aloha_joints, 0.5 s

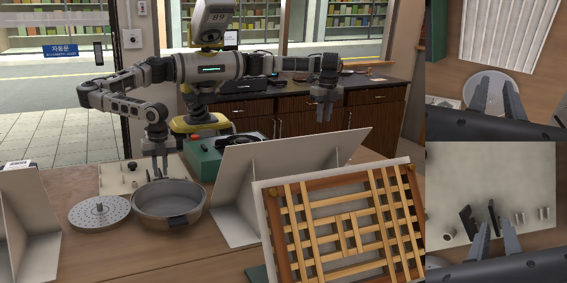R joints 70 63 -81 110 -102 85 -132, 405 -282 39, 0 0 -100, 1 100 0, 20. L joints 88 65 -77 101 91 -101 36, 432 334 174, -1 0 -100, 1 100 0, 24. Torso joints 380. Base. Camera 1477 -443 564, -89 29 -36, 31 95 -1
[1.534, 1.136, -1.343, 1.768, 1.595, -1.771, 0.620, 0.22, 1.226, 1.099, -1.419, 1.922, -1.772, 1.477, -2.312, 0.18, 0.380, 0.000, 0.000, 0.000]

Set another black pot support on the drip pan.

[1.534, 1.135, -1.343, 1.768, 1.595, -1.771, 0.620, 0.22, 1.213, 1.096, -1.425, 1.916, -1.784, 1.463, -2.314, 0.18, 0.380, 0.000, 0.000, 0.000]
